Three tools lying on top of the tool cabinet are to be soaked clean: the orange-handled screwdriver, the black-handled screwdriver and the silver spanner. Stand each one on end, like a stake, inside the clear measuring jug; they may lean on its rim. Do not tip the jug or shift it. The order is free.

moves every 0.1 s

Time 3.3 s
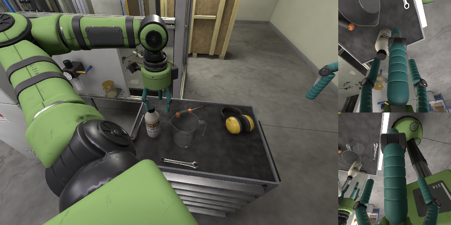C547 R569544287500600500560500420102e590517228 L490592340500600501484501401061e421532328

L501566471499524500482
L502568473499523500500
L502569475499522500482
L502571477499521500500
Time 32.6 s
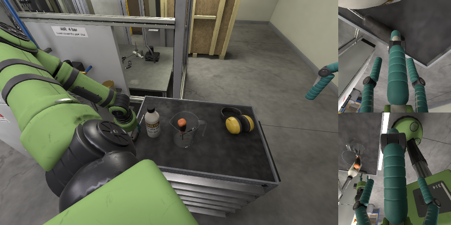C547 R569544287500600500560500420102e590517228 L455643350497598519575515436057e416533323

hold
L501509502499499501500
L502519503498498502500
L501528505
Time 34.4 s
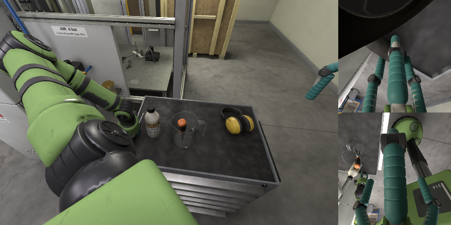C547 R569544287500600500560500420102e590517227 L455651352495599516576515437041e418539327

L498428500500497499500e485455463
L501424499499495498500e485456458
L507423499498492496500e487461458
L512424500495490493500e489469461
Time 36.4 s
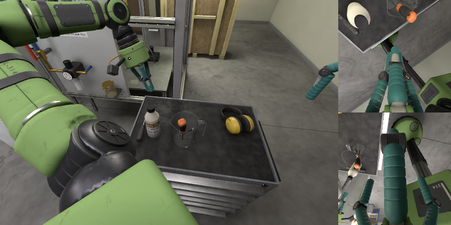C547 R569544287500600500560500420102e590517227 L482580353535591477593463494002e414524316

L492505501503503501514
L485510501506505501521
L472520498511510501500
L462528495516514501521
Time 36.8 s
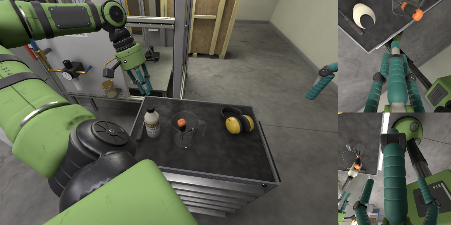C547 R569544287500600500560500420102e589517227 L477583353533593481593464487023e412524311

L457538493519518503500
L458546493520519504514
L463554495520519505500
L468560497518518505507
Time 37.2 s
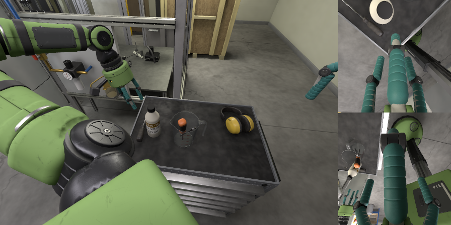C547 R569544287500600500560500420102e590517228 L465597352527596495588473462047e407525302

L474565498516516505500
L479568498513513505500
L485571498510510504500
L491572498507507503500
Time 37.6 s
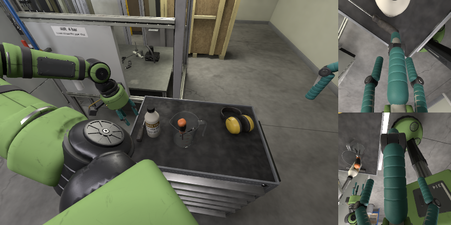C547 R569544287500600500560500420102e590517227 L457616351523597506583484446052e405527302

L497568500
L501561501
L504547502
L504533502
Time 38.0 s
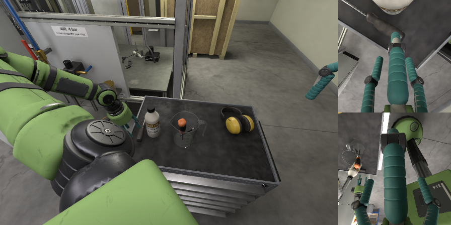C547 R569544287500600500560500420102e590517227 L457639351522597509580488442052e409534313

L502518501
hold
hold
hold
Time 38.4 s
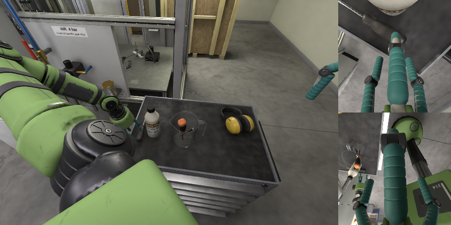C547 R569544287500600500560500420102e590517227 L457644352521597509580488442052e410536316

hold
hold
L504505500500499500500
L508510500499498500500
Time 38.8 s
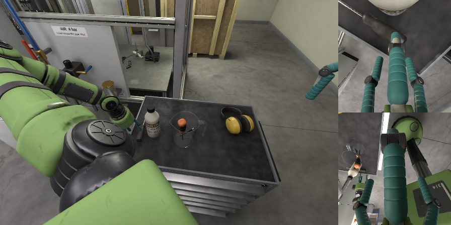C547 R569544287500600500560500420102e590517227 L457644351521597509581488442052e410536316

L510518500
L510524502500498500500
L508526502
L506525503
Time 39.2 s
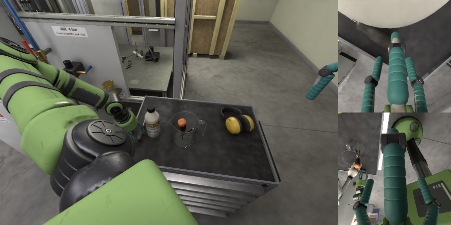C547 R569544287500600500560500420102e590517228 L460650352521597509582488444052e413541322

L504519502
L503514501
L502509500
L501507500500500500460
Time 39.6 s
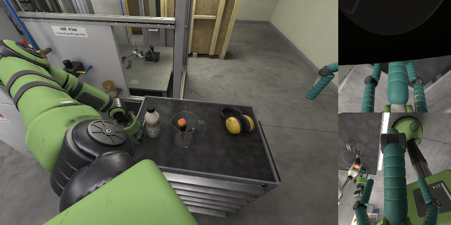C547 R569544287500600500560500420102e590517227 L462656352521597509582488444052e415544325

L501504501500500500460
L501502500500500500460
L500501500500500500462
hold
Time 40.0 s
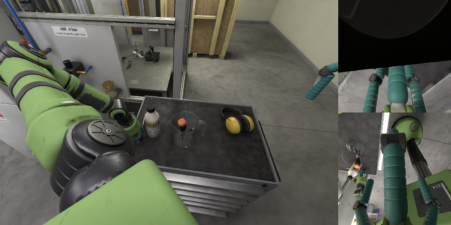C547 R569544287500600500560500420102e590517227 L462657352521597510582488444035e415545326

hold
L499497500
L498492499e494496493
L496481499e490490486
L494470498
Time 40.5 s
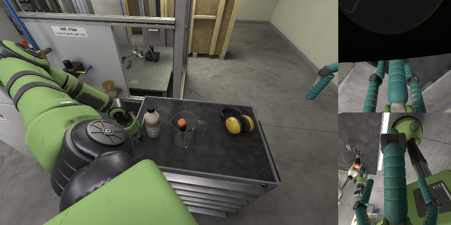C547 R569544287500600500560500420102e590517227 L461655352521597509582488444035e414544324

L489457497
L486446497500499500500
L486436498498497499500e482466457
L489429499497496498500e483470454
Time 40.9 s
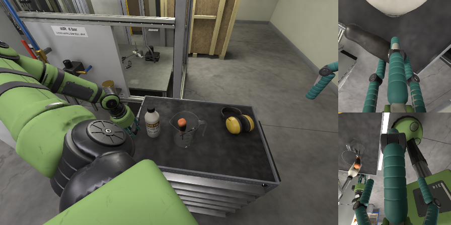C547 R569544287500600500560500420102e590517227 L457639352521597510583488445035e409534313

L497426499494494496500e485476456
L505425499491492494500e489484465
L515427500487490492500
L524429501483489490500
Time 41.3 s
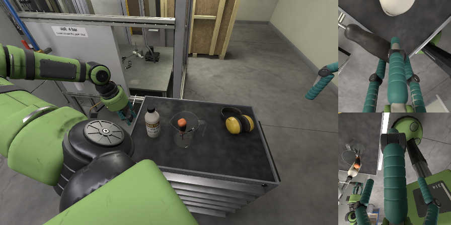C547 R569544287500600500560500420102e590517228 L457616351525597503586480454035e405527301

L532435502480488489500
L538440503477487489500
L544447503475487489500
L547452503473487489500
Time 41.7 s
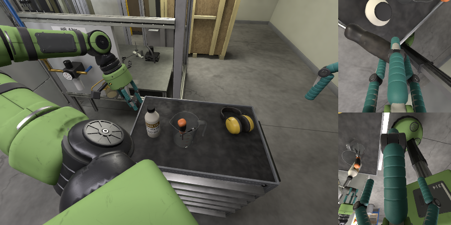C547 R569544287500600500560500420102e590517227 L468596352536592486588461473035e407528305

L550458503472487490500
L552462504471487491500
L554467504471488492500
L556470504470489493500
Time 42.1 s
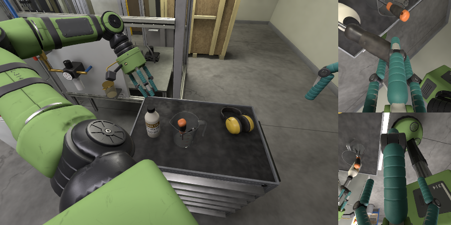C547 R569544287500600500560500420102e590517227 L484583353549580464585448500035e413532319

L557473503470491494500
L557476503469492494500
L558480504469493495500
L559483504468494496500
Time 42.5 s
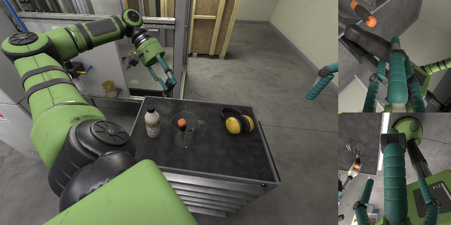C547 R569544287500600500560500420102e590517227 L502575354557561445581447526035e424543333

L561486504468495497500
L561489503469496498500
L559495503472497498500
L554500501476499498500
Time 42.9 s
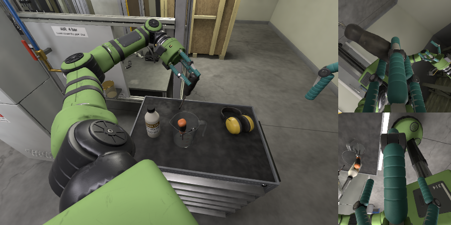C547 R569544287500600500560500420102e590517227 L522571356562537431578458546035e440560343

L542505500483499498500
L529507499490500499500
L515506499
L506504499
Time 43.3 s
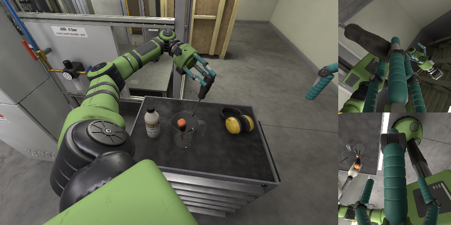C547 R569544287500600500560500420102e590517227 L533573356562525426577464552035e451568346

hold
hold
hold
L501500500
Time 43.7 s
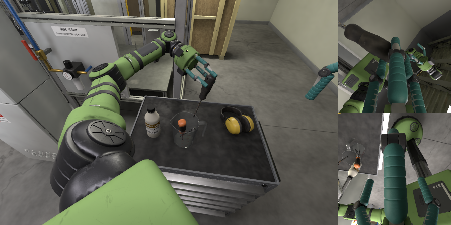C547 R569544287500600500560500420102e590517227 L534574356562525426577464553035e452568346

L500503500500500499500
L498509500
L495520499500500497500
L491533499501500495500
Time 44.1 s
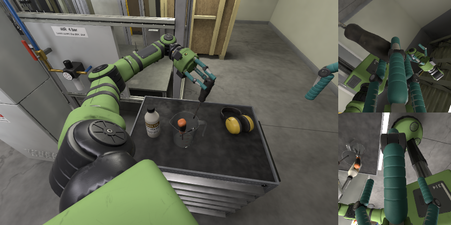C547 R569544287500600500560500420102e590517227 L533576356562525426577463553035e451569346

L490543498502500495500
L490550498
L491552498
L492553498e501514497
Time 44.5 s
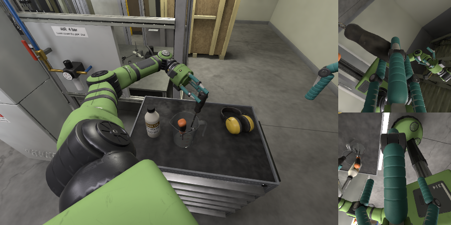C547 R569544287500600500560500420102e590517227 L530593355564523426575459552035e448573344

L493550498e504515498
L494546499e505513498
L494539499
L495532499
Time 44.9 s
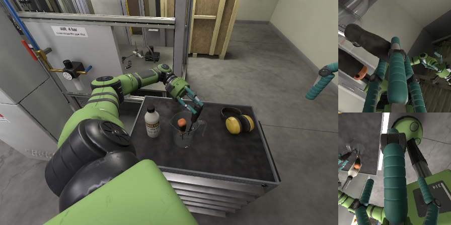C547 R569544287500600500560500420102e590517227 L528607355564523426575459552035e449577343

L496524499
L498517499
L499512499
L499509500
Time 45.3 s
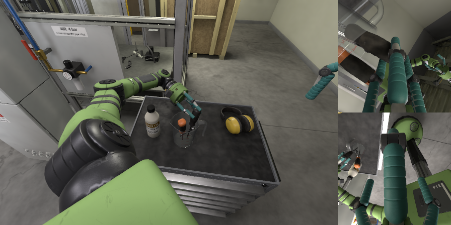C547 R569544287500600500560500420102e590517227 L527613354564523426575459552035e451580343

L499506500
hold
hold
hold
hold
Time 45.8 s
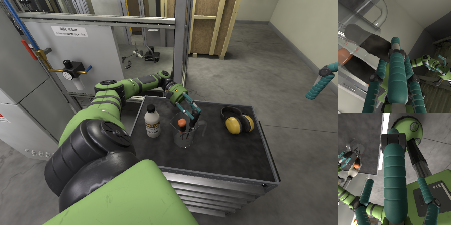C547 R569544287500600500560500420102e590517227 L527614354564523426575459552035e451580343

L500500500500500500514
L500500500500500500513
hold
hold
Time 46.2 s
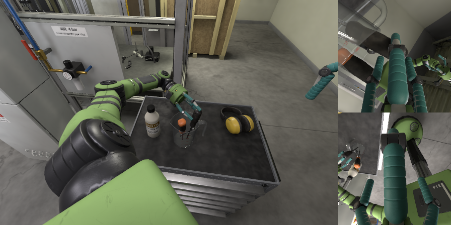C547 R569544287500600500560500420102e590517227 L527614355564523426575459552048e451580343

L499496502
L497489505
L495477510
L491463517
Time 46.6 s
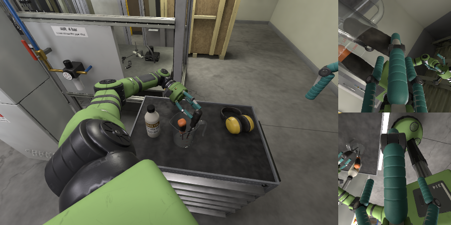C547 R569544287500600500560500420102e590517227 L526612355563523426575459552048e451579343

L489453522
L487446525
L488446524500501500526
L488449523
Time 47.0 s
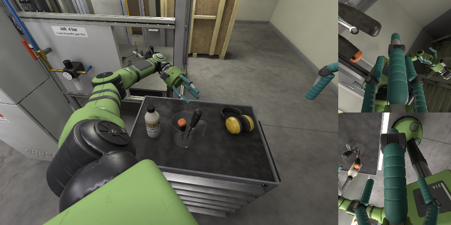C547 R569544287500600500560500420102e590517227 L522595363563523426575459552049e452574345

L490458518499500499540
L493470513499500499538
L496481508
L498491504500500500500
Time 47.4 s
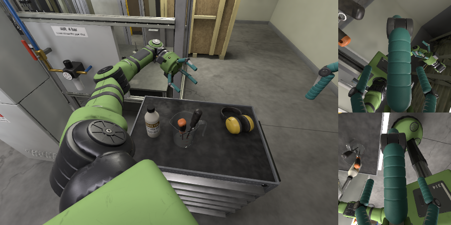C547 R569544287500600500560500420102e590517227 L520584368564523426575459552102e454570347

hold
L500499501
hold
hold
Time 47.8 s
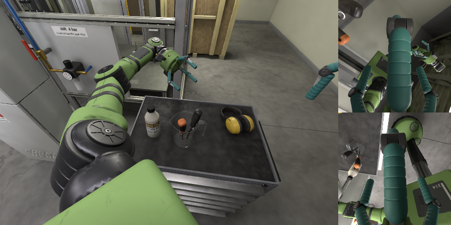C547 R569544287500600500560500420102e590517227 L519583369563523426575459552102e455570347

hold
hold
hold
hold
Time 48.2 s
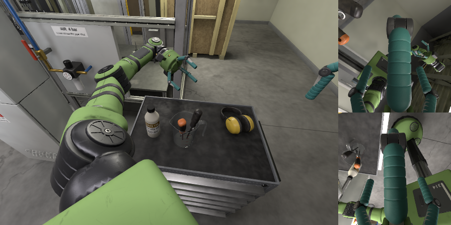C547 R569544287500600500560500420102e590517227 L520583369563523426575459552102e455570347

hold
hold
